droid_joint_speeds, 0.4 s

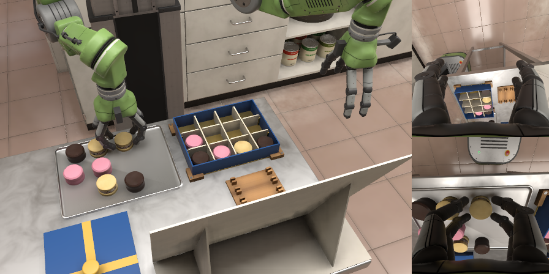R joints -18 -36 52 95 122 145 47, 347 -111 913, 0 0 -100, -5 100 0, 39, tips 18 -28 146, 18 28 147, -18 28 146, -18 -28 146. L joints 29 -13 79 52 74 -164 -142, 448 400 1035, 0 0 -100, 99 -13 0, 126, tips 19 73 147, 18 -74 146, -18 -74 146, -18 74 146. Torso joints 787. Base. Camera 1014 -100 1630, -64 19 -75, 28 96 1

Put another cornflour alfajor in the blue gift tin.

[0.00, 0.01, -0.01, 0.00, 0.01, -0.01, 0.00, 0.82, 0.000, 0.023, 0.000, 0.000, -0.026, -0.002, 0.000, -0.023, 0.000, 0.000, 0.022, 0.001, 0.00, 0.00, 0.00, 0.00, 0.00, 0.00, 0.00, 0.00, 0.000, 0.000, 0.000, 0.000, 0.000, 0.000, 0.000, 0.000, 0.000, 0.000, 0.000, 0.000, 0.000, 0.000, 0.000, 0.000]
